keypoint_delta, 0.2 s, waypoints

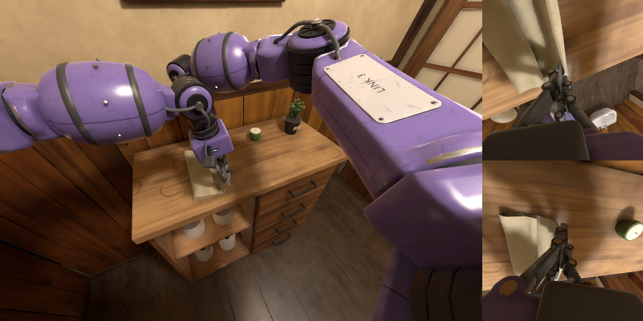R -107 376 517, 21 98 6, 92 -22 31, 0. L -46 375 339, 21 98 7, 92 -22 31, 0. Camera 1293, 0 69 73, 100 0 0

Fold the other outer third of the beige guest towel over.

R461494487523495509522491509 L462494488521491505522495505
